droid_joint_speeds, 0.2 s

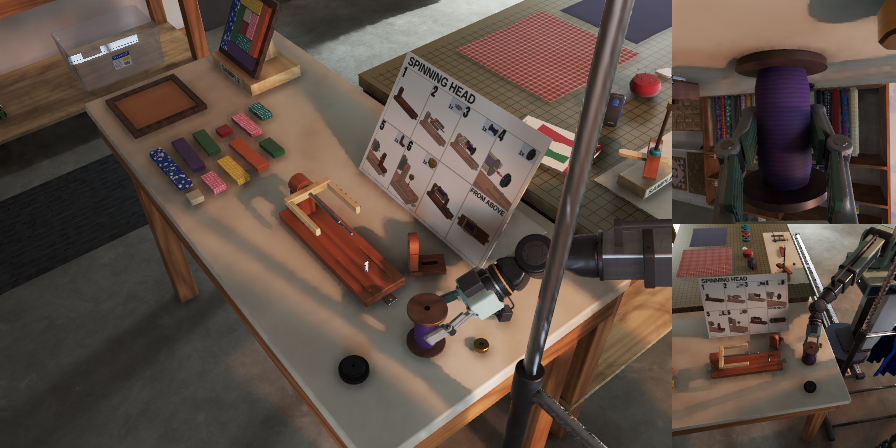R joints -39 75 57 44 57 -32 111, 540 527 51, 30 82 -50, -94 34 0, 41. Torso joints 655. Camera 8 1016 1011, 62 -37 -70, -57 -82 -7

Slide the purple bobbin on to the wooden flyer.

[0.00, 0.00, -0.001, -0.001, 0.00, 0.00, 0.00, 0.68, 0.000]
